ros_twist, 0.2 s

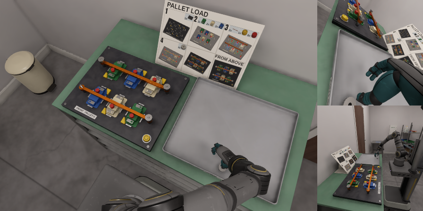R 387 -195 72, 1 0 -100, 65 76 1, 39, tips 13 13 104, 20 65 105, 5 65 105. Base. Camera 162 -118 869, 36 26 -90, 47 -88 -7

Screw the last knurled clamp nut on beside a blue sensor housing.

twist: {linear: {x: -0.029, y: -0.065, z: -0.053}, angular: {x: 0.00, y: 0.00, z: -0.17}}
gripper: {position: 0.040}
thumb: {thumb_x: 0.000, thumb_y: 0.000, thumb_z: 0.000}
index: {index_x: 0.000, index_y: 0.000, index_z: 0.000}
middle: {middle_x: 0.000, middle_y: 0.000, middle_z: 0.000}
cmd_vel: {linear: {x: 0.000, y: 0.000}, angular: {z: 0.00}}
